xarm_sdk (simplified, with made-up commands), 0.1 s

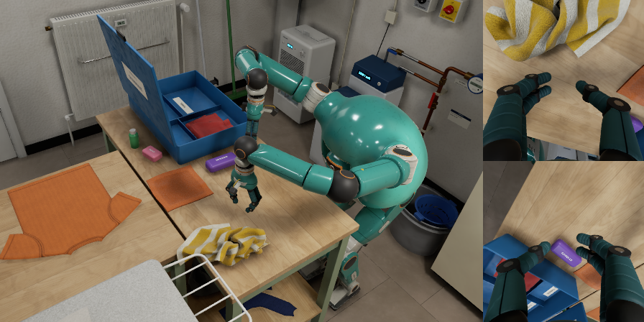R 426 -173 972, 0 0 -100, 63 78 0, 39, tips 0 -29 146, 12 28 147, -12 27 147. L 591 61 900, -1 0 -100, 51 -86 0, 37, tips 0 28 145, 12 -27 147, -12 -27 147. Base. Camera 1106 924 1925, -38 -66 -64, -88 47 4
right.set_servo_cartesian([425.9, -173.0, 972.0, -179.9, 0.2, 141.0])
right.set_gripper_position(264)
right.move_thumb(0.0, -28.7, 145.6)
right.move_index(11.5, 27.8, 146.7)
right.move_middle(-11.5, 27.2, 146.6)
left.set_servo_cartesian([591.2, 61.0, 899.9, -179.8, 0.4, 30.9])
left.set_gripper_position(251)
left.move_thumb(0.0, 27.8, 145.2)
left.move_index(11.5, -26.5, 146.7)
left.move_middle(-11.5, -26.7, 146.7)
base.move(0.0, 0.0, 0.0)

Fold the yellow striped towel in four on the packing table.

right.set_servo_cartesian([425.4, -172.2, 972.2, -179.8, 0.2, 141.1])
right.set_gripper_position(265)
right.move_thumb(0.0, -28.7, 145.9)
right.move_index(11.5, 28.2, 146.8)
right.move_middle(-11.5, 27.5, 146.7)
left.set_servo_cartesian([591.0, 61.8, 900.2, -179.8, 0.3, 30.9])
left.set_gripper_position(252)
left.move_thumb(0.0, 27.9, 145.2)
left.move_index(11.5, -26.6, 146.6)
left.move_middle(-11.5, -26.8, 146.6)
base.move(1.0, -0.9, -3.3)
